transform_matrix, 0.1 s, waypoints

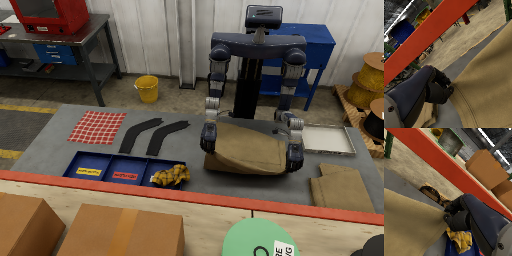R 582 -207 198, 23 0 -97, 97 0 23, 0, tips 18 50 120, 23 62 127, 4 55 124, -12 51 122, -28 53 110. L 568 202 92, 22 0 -98, -98 0 -22, 0, tips 22 -47 121, 21 -62 127, 4 -54 124, -12 -51 122, -28 -53 109. Base. Camera 1429 -171 1183, -71 -11 -70, -14 99 -2
right matrix: -0.004 0.974 0.229 0.582 1.000 0.004 -0.001 -0.207 -0.002 0.229 -0.974 0.198; gripper: 0.000; thumb: 0.018 0.050 0.120; index: 0.023 0.062 0.127; middle: 0.004 0.055 0.124; ring: -0.012 0.051 0.122; little: -0.028 0.053 0.110
left matrix: 0.002 -0.975 0.221 0.568 -1.000 -0.002 0.001 0.202 0.000 -0.221 -0.975 0.092; gripper: 0.000; thumb: 0.022 -0.047 0.121; index: 0.021 -0.062 0.127; middle: 0.004 -0.054 0.124; ring: -0.012 -0.051 0.122; little: -0.028 -0.053 0.109
base: 0.000 0.000 0.000

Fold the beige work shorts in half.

right matrix: -0.003 0.971 0.241 0.559 1.000 0.003 -0.002 -0.207 -0.003 0.241 -0.971 0.207; thumb: 0.020 0.077 0.103; index: 0.020 0.033 0.114; middle: 0.004 0.046 0.119
left matrix: 0.002 -0.971 0.240 0.564 -1.000 -0.001 0.005 0.203 -0.004 -0.240 -0.971 0.094; thumb: 0.021 -0.077 0.102; index: 0.020 -0.034 0.114; middle: 0.005 -0.045 0.120; ring: -0.012 -0.052 0.122
